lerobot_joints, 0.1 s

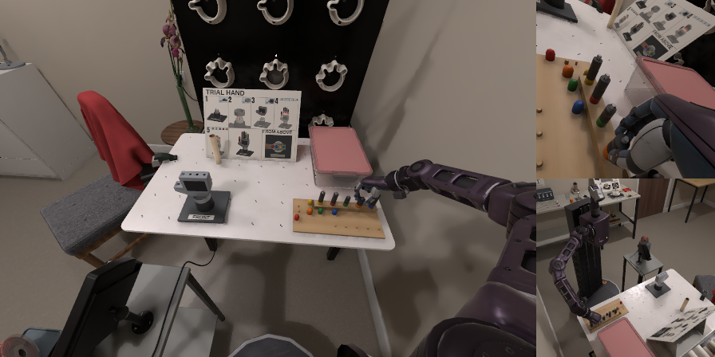R joints 75 74 -107 67 142 -39 -57, 471 -437 64, -7 16 -99, 92 40 0, 15, tips 13 24 105, 20 52 105, 5 51 106, -8 34 55, -18 32 50. Torso joints 670. Base. Head -14 46. Camera 129 -23 613, 68 -16 -72, -24 -97 0
{"j1.pos": 75.3, "j2.pos": 73.7, "j3.pos": -106.5, "j4.pos": 67.0, "j5.pos": 141.7, "j6.pos": -39.5, "j7.pos": -57.5, "grip.pos": 19, "thumb_x.pos": 12.9, "thumb_y.pos": 23.9, "thumb_z.pos": 104.6, "index_x.pos": 19.8, "index_y.pos": 51.9, "index_z.pos": 105.2, "middle_x.pos": 5.3, "middle_y.pos": 51.3, "middle_z.pos": 105.9, "ring_x.pos": -8.3, "ring_y.pos": 34.1, "ring_z.pos": 54.7, "little_x.pos": -18.1, "little_y.pos": 32.5, "little_z.pos": 49.6, "t1.pos": 670.4, "forward.pos": 0.0, "left.pos": 0.0, "turn_left.pos": 0.0, "pan.pos": -13.7, "tilt.pos": 45.8}

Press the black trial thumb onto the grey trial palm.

{"j1.pos": 76.5, "j2.pos": 74.0, "j3.pos": -107.4, "j4.pos": 67.5, "j5.pos": 141.3, "j6.pos": -39.7, "j7.pos": -56.8, "grip.pos": 0, "thumb_x.pos": 13.4, "thumb_y.pos": 34.3, "thumb_z.pos": 102.1, "index_x.pos": 19.3, "index_y.pos": 47.9, "index_z.pos": 104.3, "middle_x.pos": 5.3, "middle_y.pos": 45.4, "middle_z.pos": 103.3, "ring_x.pos": -8.3, "ring_y.pos": 34.1, "ring_z.pos": 52.2, "little_x.pos": -17.0, "little_y.pos": 32.5, "little_z.pos": 47.6, "t1.pos": 670.6, "forward.pos": -0.1, "left.pos": 0.2, "turn_left.pos": 0.0, "pan.pos": -13.6, "tilt.pos": 45.8}
